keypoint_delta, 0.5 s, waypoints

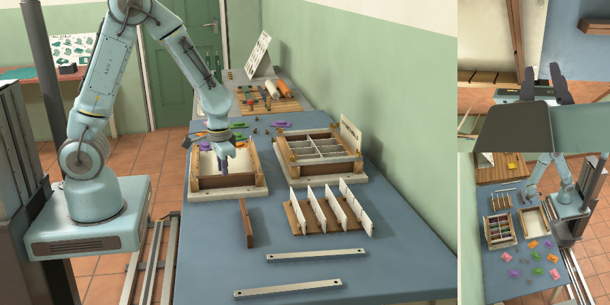R -54 505 1089, 0 100 0, 32 0 -95, 24. Base. Camera 603, -3 39 92, 100 7 0

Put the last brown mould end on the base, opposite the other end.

R523501411478500484521500517 B500500500
